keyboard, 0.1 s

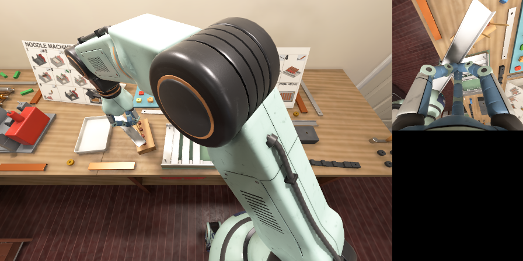R -238 476 338, 1 100 0, 73 0 69, 0, tips 0 -8 143, 5 4 143, -4 4 143. Base. Head 0 57. Camera 696, 0 84 54, 100 0 0

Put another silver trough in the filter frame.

> z36 B 0 -5 0.0
